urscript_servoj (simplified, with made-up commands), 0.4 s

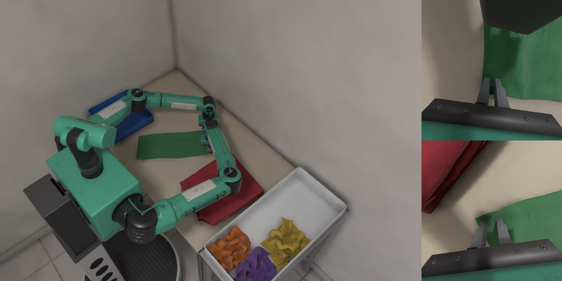R joints 79 11 -96 70 -99 73 -167, 671 15 16, 6 8 -99, -74 67 1, 21. L joints 80 14 -98 52 -85 77 87, 742 105 16, -7 -8 -99, -76 65 0, 10. Torso joints 642. Base. Camera -114 -799 1543, 43 44 -79, 72 -70 0
right: servoj([1.3736, 0.1965, -1.6770, 1.2288, -1.7211, 1.2664, -2.9220])
right: rq_move(207)
left: servoj([1.4042, 0.2459, -1.7057, 0.9008, -1.4839, 1.3370, 1.5112])
left: rq_move(232)
set_torso([0.642])
set_base([0.000, 0.000, 0.0000])

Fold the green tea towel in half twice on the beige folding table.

right: servoj([1.3832, 0.2044, -1.6717, 1.2223, -1.7116, 1.2757, -2.9339])
right: rq_move(181)
left: servoj([1.4129, 0.2333, -1.7002, 0.8814, -1.4778, 1.3485, 1.5123])
left: rq_move(199)
set_base([0.000, 0.000, -0.0005])
